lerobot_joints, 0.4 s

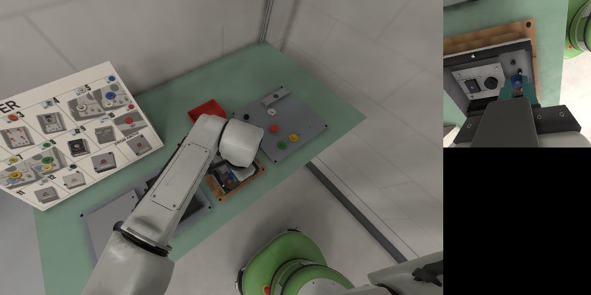R joints -75 73 115 127 -61 -82 33, 595 38 30, 0 0 -100, -100 1 0, 24. Torso joints 510. Base. Head -34 64. Camera 493 160 541, 36 -25 -90, -57 -82 0
{"j1.pos": -75.2, "j2.pos": 72.8, "j3.pos": 114.9, "j4.pos": 127.5, "j5.pos": -61.2, "j6.pos": -82.0, "j7.pos": 32.7, "grip.pos": 25, "t1.pos": 509.8, "forward.pos": 0.0, "left.pos": 0.0, "turn_left.pos": 0.0, "pan.pos": -34.5, "tilt.pos": 64.1}

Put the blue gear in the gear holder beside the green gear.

{"j1.pos": -75.4, "j2.pos": 72.5, "j3.pos": 115.6, "j4.pos": 127.1, "j5.pos": -60.5, "j6.pos": -81.6, "j7.pos": 32.8, "grip.pos": 25, "t1.pos": 509.8, "forward.pos": 0.0, "left.pos": 0.0, "turn_left.pos": 0.0, "pan.pos": -34.5, "tilt.pos": 64.1}
